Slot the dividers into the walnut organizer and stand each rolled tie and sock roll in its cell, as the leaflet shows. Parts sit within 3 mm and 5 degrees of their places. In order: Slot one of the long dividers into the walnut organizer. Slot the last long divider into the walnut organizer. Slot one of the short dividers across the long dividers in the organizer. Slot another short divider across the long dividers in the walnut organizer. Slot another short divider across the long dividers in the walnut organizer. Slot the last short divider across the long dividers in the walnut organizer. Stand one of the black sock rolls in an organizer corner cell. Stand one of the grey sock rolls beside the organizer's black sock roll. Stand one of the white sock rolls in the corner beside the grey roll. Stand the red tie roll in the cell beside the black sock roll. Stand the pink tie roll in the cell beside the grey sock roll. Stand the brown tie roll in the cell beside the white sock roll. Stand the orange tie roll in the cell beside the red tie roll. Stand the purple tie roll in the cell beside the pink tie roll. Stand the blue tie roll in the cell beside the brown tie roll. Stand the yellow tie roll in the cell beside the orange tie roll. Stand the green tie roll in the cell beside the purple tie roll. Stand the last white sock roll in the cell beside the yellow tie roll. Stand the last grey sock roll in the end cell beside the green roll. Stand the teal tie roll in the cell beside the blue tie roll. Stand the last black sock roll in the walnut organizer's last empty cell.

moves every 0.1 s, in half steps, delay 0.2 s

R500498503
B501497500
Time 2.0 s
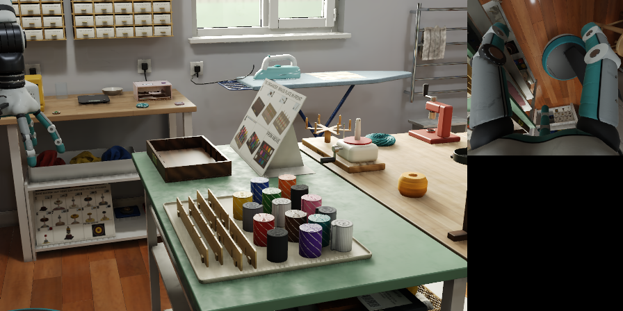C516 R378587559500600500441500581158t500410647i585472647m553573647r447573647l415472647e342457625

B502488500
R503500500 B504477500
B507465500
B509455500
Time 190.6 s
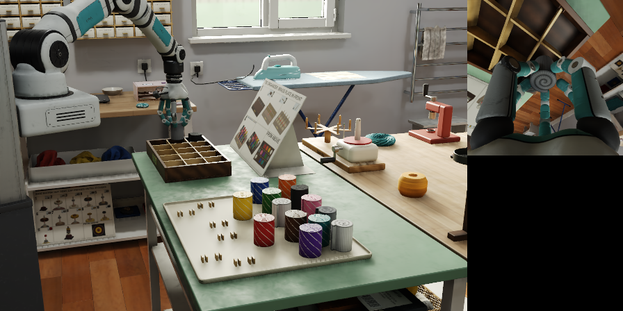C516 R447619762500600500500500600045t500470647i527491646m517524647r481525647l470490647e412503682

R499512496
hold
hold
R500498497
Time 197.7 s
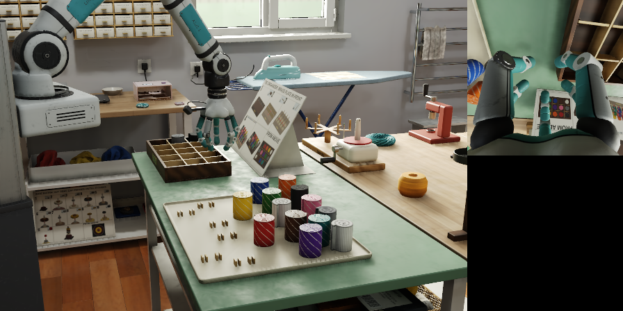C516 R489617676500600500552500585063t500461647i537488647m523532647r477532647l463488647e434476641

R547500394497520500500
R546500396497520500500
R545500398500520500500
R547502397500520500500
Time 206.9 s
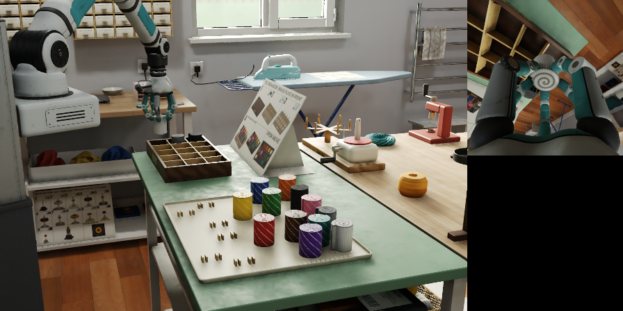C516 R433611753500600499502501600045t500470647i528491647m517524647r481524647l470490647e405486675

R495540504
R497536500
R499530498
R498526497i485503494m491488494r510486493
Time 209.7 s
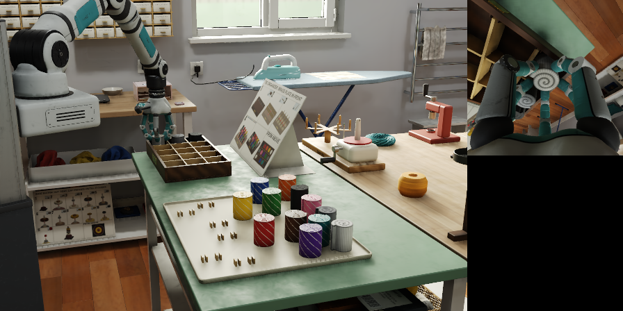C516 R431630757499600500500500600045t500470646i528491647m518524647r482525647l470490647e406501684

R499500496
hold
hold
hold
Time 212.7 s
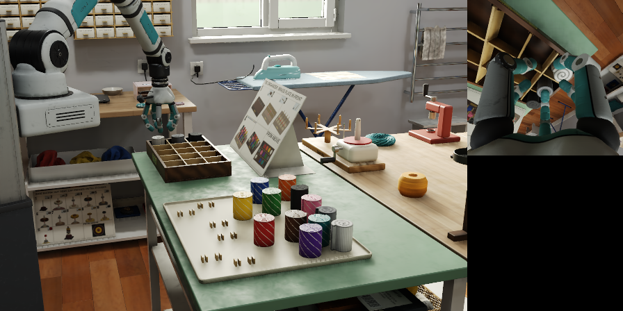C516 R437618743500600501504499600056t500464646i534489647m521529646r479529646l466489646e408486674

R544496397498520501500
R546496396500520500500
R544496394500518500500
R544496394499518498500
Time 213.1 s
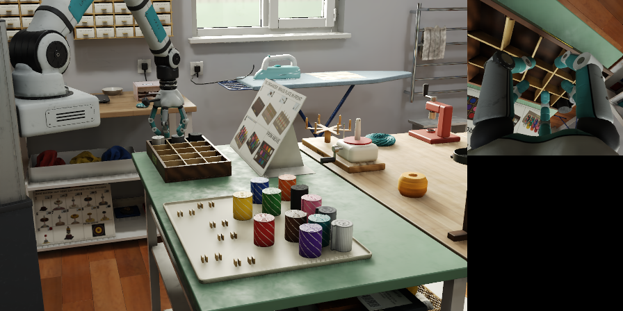C516 R447617721499600500517500599062t500461646i537488647m523532646r477531646l463488646e413477663

R544498394499520498500
R544498394498520501500
R544498394498518501500
R546496396499518498500
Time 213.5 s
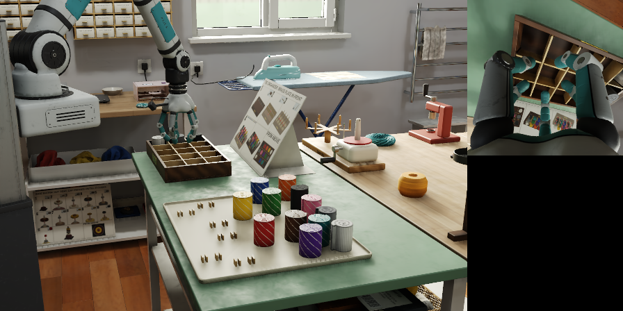C516 R457617699500600501531499595062t500461646i537488647m523532646r477532646l463488646e418472653

R544496397499520498500
R542496398499520498500
R541498396498518501500
R543498395498518501500
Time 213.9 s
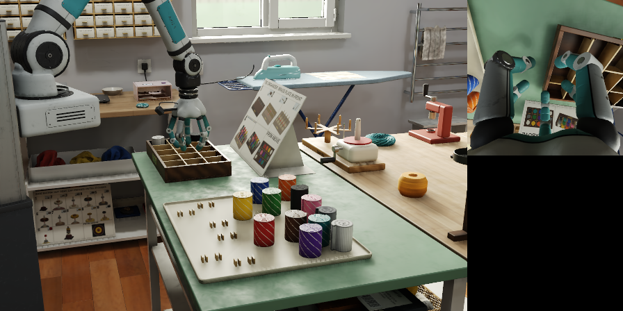C516 R467616677500600501544500590062t500461646i537488647m523532646r477532646l463488646e423468642

R544500394499518498500
R544500394499518498500
R543500395499520498500
R543500395499520498500
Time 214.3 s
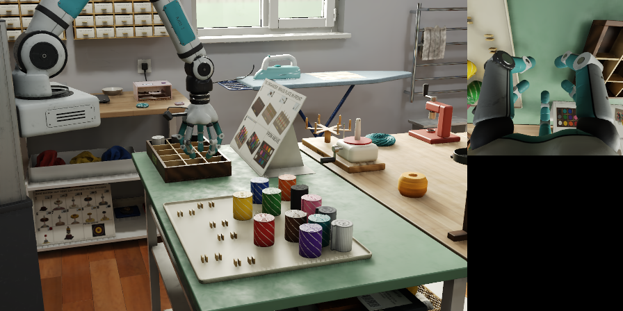C516 R477616654499600501556500583062t500461646i537488647m523532646r477532646l463488646e428467631

R543500395497518500500
R544500397498518501500
R544500397500520500500
R546500396499520498500
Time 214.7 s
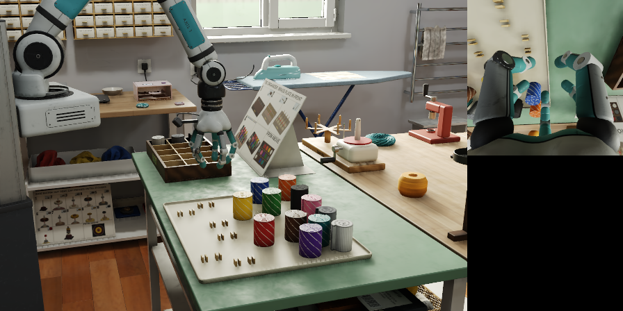C516 R487617632500600501568500574062t500461646i537488647m523532646r477532646l463488646e433468619

R544500397497518500500
R544502397497518500500
R541502396499518498500
R542500398499520498500
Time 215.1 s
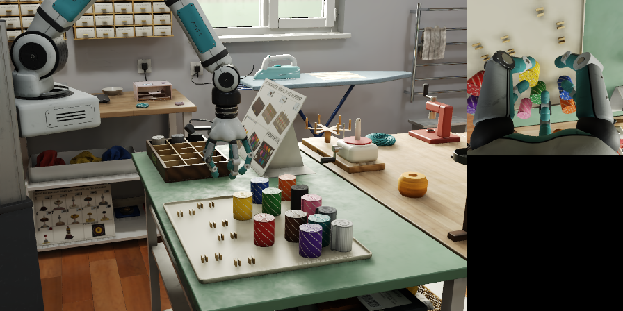C516 R497617609499600501577500563062t500461646i537488647m523532646r477532646l463488646e438471608

R543500400499520498500
R545502398498518501500
R542504398498518501500
R536510410
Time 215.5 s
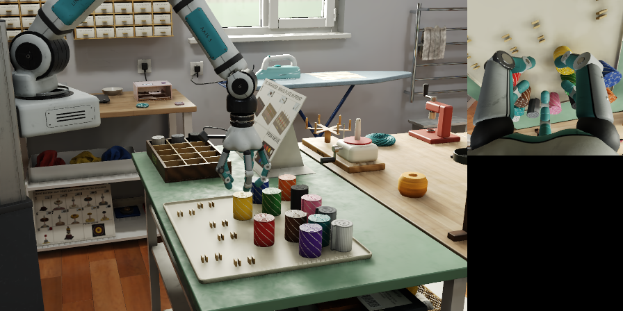C516 R507618587500600501586500551062t500461646i537488647m523532646r477532646l463488646e443477597

R529514425499504498500
R522518442
R517520458
R509512479
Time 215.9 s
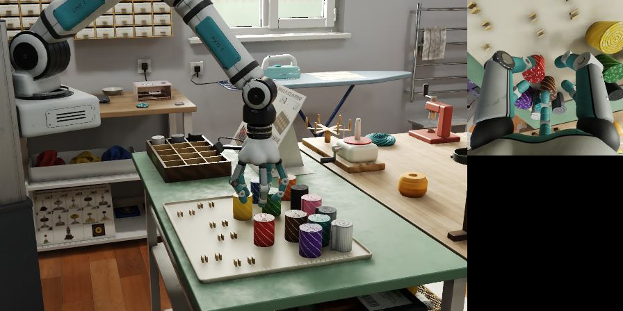C516 R516620568499600501590501544062t500461646i537488647m523532646r477532646l463488646e448485587

hold
hold
hold
hold
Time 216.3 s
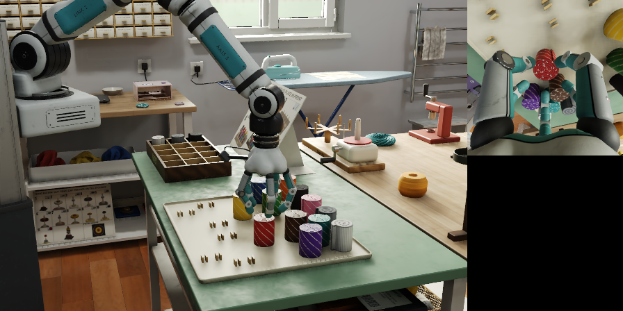C516 R519623562499600500590501544062t500461646i537488647m523532646r477532646l463488646e450489584

hold
R497498502
R495498504
hold
hold
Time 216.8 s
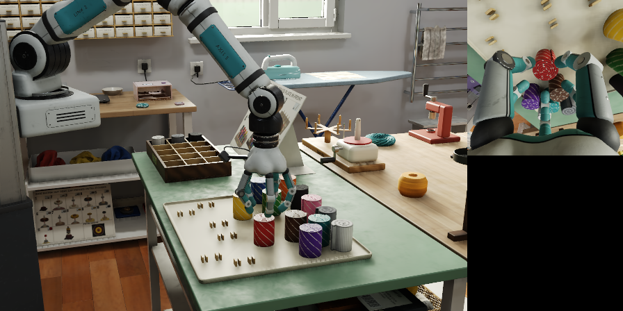C516 R518623562499600500590501544062t500461646i537488647m523532646r477532646l463488646e450489584

hold
R496506501
R494514502
R494520502
R496518501
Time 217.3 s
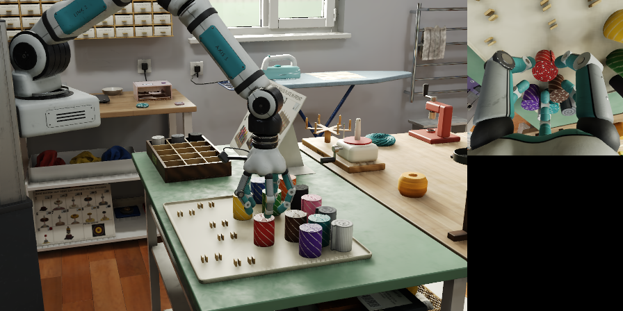C516 R518624562499600500590500544062t500461646i537488647m523532646r477532646l463488646e450489584

R497516500
R497514500
R496512501
R496508501
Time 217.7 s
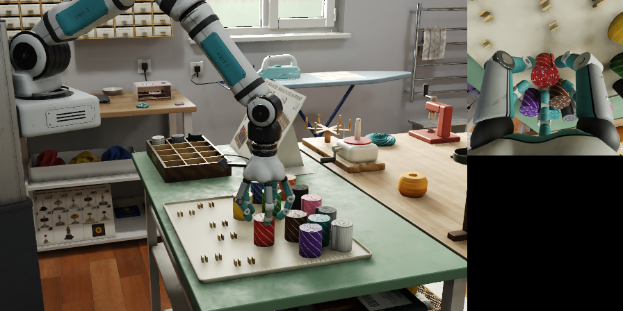C516 R518629562499600500590501544062t500461646i537488647m523532646r477532646l463488646e451492584

R497504500
hold
hold
hold
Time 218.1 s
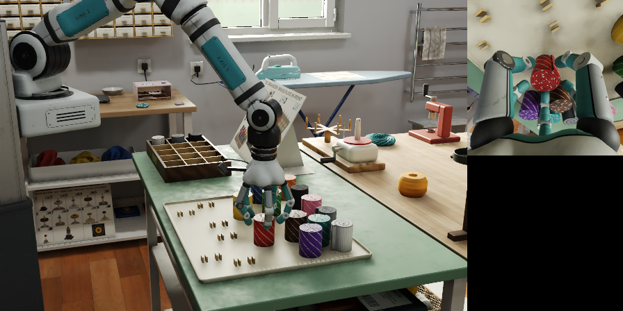C516 R518631562499600500590501544062t500461646i537488647m523532646r477532646l463488646e452493584

Rt500502500i497501500m498498500r502498500l503501500
Rt500506500i493502500m496495500r504495500l506502500
Rt500509500i490503500m494493500r505492500l509503500
Rt500510500i489504500m494491500r506491500l510503500
Rt500504500i498501499m494492500r502497500l503501500
Rt500503498i494502497m498496498r503495497l505502497
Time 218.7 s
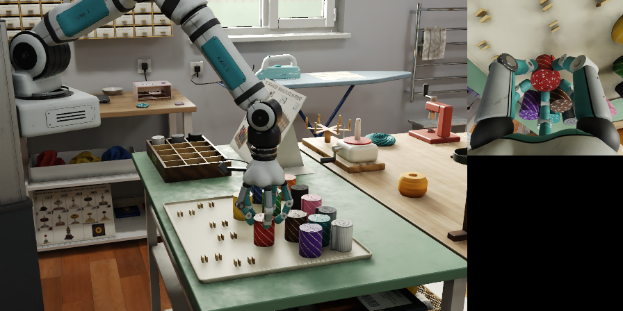C516 R518631562499600500590500544050t500468647i531490647m519527647r480527647l468490647e452493584

Rt500507496i488504494m494492494r507490494l511504494
Rt500511495i484505493m492488493r510487493l516505493
Rt500510496l515505494
Rm492489494r509488494
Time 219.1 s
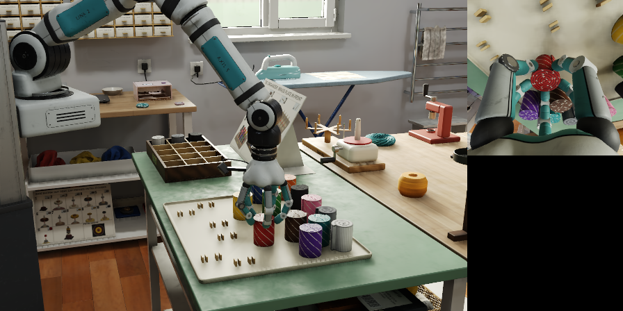C516 R518631562499600500590500544048t500468646i530490647m519526646r481526646l469490646e452493584

Rr508488494l514504494
hold
hold
hold
R497474500
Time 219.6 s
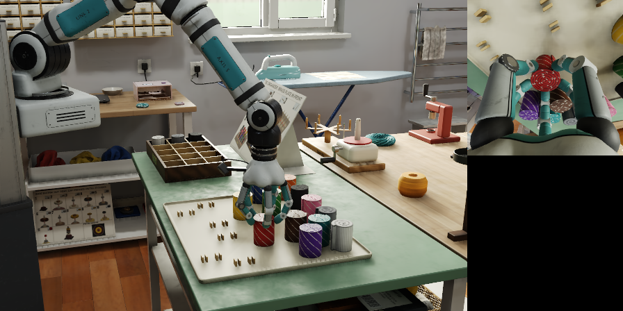C516 R518631562499600500590501544048t500468646i530490647m519525646r481526646l469490646e452493584

R497448502
R496424505
R495416514
R487424544500492500500
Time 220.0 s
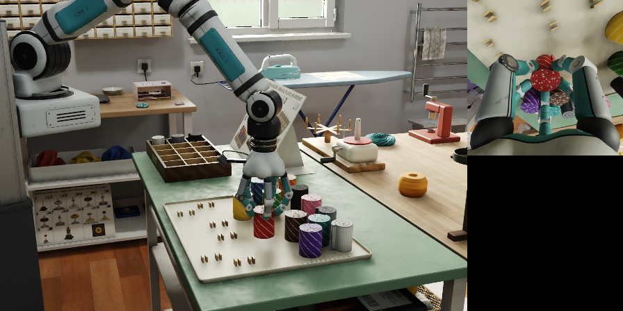C516 R518624563500600500590500544048t500468646i530490647m519525646r481526646l469490646e450490584

R481440576500482500500
R475466599500478500500
R472486609500476500500
R469496611500476500500
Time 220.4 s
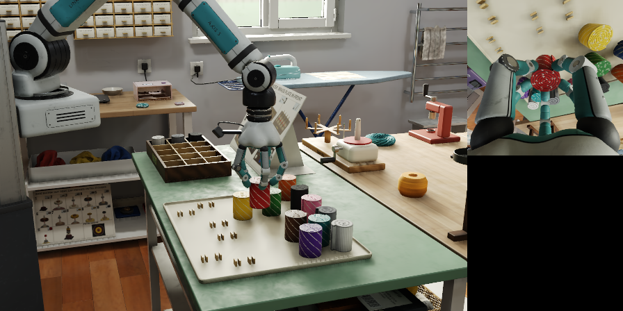C516 R515609574500600500586500551048t500468646i530490647m519525646r481526646l469490646e443478591

R471494610500476500500
R470496608501476502500
R471496610503476500500
R469496611503476500500
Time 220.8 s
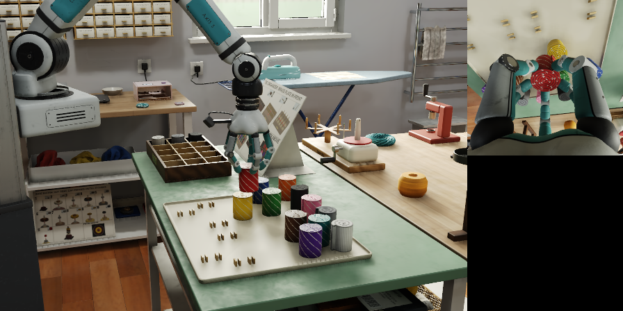C516 R509608598500600499575501566048t500468646i530490647m519525646r481526646l469490646e439472602

R469498611500476500500
R472498612500476500500
R472496612503476500500
R471496610503476500500
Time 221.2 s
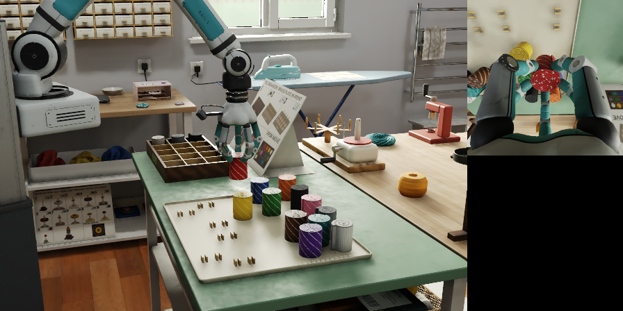C516 R502608622500600499562501578048t500468646i530490647m519525646r481526646l469490646e436469613

R470498608502476499500i484504493m492490495
R470498605500476500500
R471496607501476502500
R471498607503476500500
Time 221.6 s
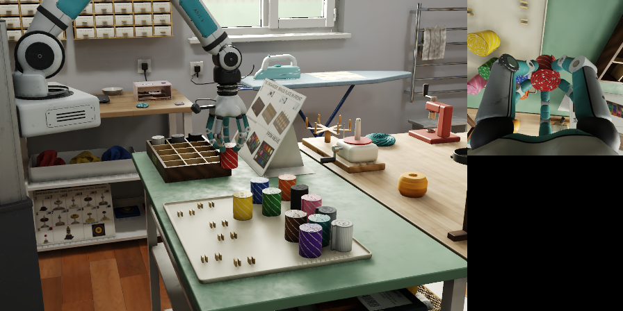C516 R496608646501600499547500588048t500468646i529490646m519525646r481526646l469490646e432468624

R471498607503476500500
R471498607501476502500
R474498608500476500500
R474500608502476499500
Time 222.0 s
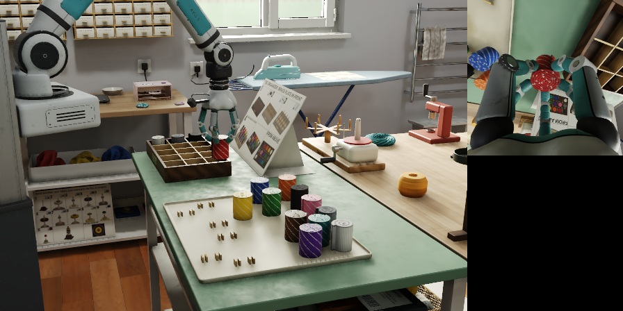C516 R489608670500600500530500595048t500468646i529490646m519525646r481526646l469490646e430470635

R474498608503476500500
R473498606503476500500
R473500606502476499500
R471500607500476500500
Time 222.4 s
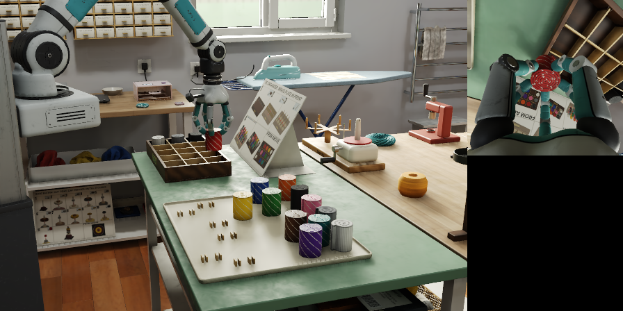C516 R483608694500600499512501599048t500468646i529490646m519525646r481526646l469490646e427474646

R472500609501476502500
R474500608503476500500
R474500608503476500500
R473500606502476499500t500511495m492491495l515503494
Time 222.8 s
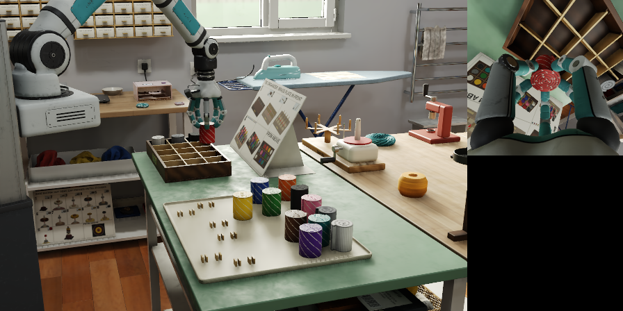C516 R477609718500600499494501600048t500468646i529490646m519525646r481526646l469490646e425480658

R475502602502476499500
R476510589503478500500
R481522573501482502500
R486534549500488500500
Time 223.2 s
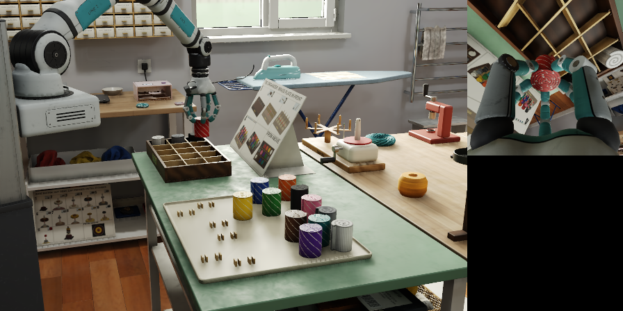C516 R471609741500600500476501597048t500468646i529490646m518525646r481526646l469490646e423490669

R493542527
R498542511
R501538502
R500532497
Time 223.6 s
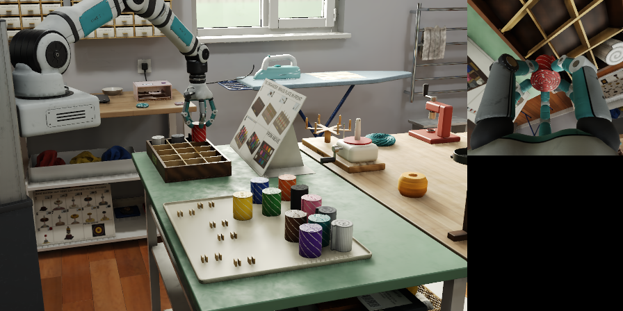C516 R469618751500600499469501595048t500468646i529490646m518526646r481526646l469490646e422502676

R499526496
R500512497
hold
hold
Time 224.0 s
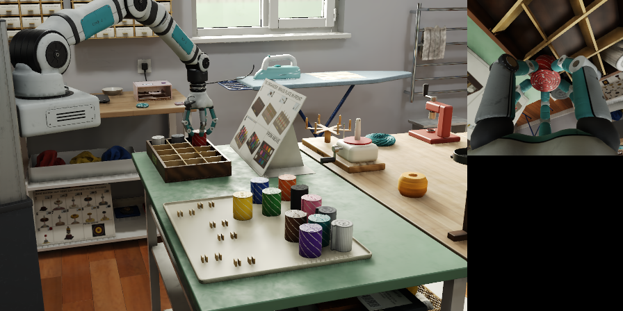C516 R469625751500600499469501595048t500468646i529490646m518525646r481526646l469490646e423507678

R498498497t500510496i485503494r507488495
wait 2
R499496496
R501496494
hold
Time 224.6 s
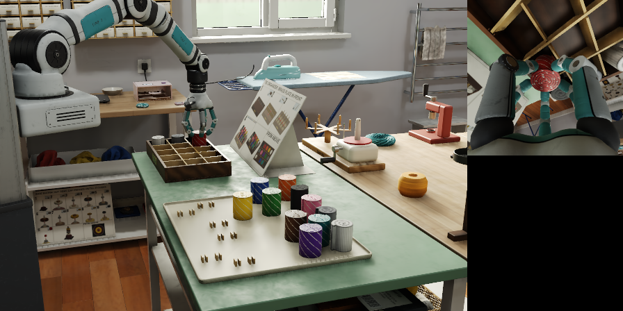C516 R469625751500600499469501595048t500468646i529490646m518526646r481526646l469490646e423507678

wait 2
R500500497
R500504497
R502506496
R501506494
